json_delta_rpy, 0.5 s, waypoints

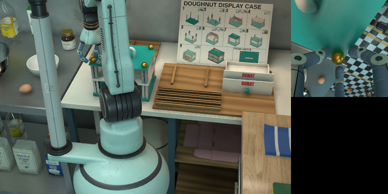R 336 199 188, 1 7 -100, -100 7 0, 39, tips 0 -28 147, 24 14 147, -24 14 146. Base. Camera -1022 -283 1088, 77 15 -61, 17 -99 -3

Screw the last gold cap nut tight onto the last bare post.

{"arm": {"position": {"x": 0.0, "y": 0.2, "z": -2.5}, "rotation": {"roll": -2.9, "pitch": 0.0, "yaw": 16.5}, "grip": 0.26, "thumb": {"thumb_x": 0.0, "thumb_y": 1.0, "thumb_z": 0.0}, "index": {"index_x": -0.5, "index_y": -0.1, "index_z": 0.0}, "middle": {"middle_x": 1.1, "middle_y": -0.9, "middle_z": 0.0}}, "base": {"forward": 0.1, "left": 0.0, "turn_left": 0.0}}
